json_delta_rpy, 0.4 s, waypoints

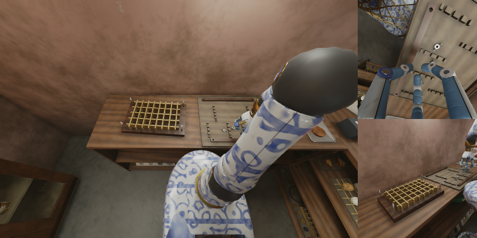R 333 -193 115, 0 1 -100, 99 -13 0, 21, tips 0 -19 147, 16 9 147, -16 9 147. Base. Head 0 57. Camera 9 151 728, 54 0 -84, 0 -100 0

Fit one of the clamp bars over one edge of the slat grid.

{"arm": {"position": {"x": -15.6, "y": -55.3, "z": -43.5}, "rotation": {"roll": -0.4, "pitch": 0.0, "yaw": 7.0}, "thumb": {"thumb_x": 0.0, "thumb_y": -0.3, "thumb_z": 0.2}, "index": {"index_x": 0.1, "index_y": 0.0, "index_z": 0.0}, "middle": {"middle_x": 0.3, "middle_y": 0.2, "middle_z": 0.1}}, "base": {"forward": 0.0, "left": 0.1, "turn_left": 0.0}, "head": {"pan": 0.1, "tilt": 0.0}}
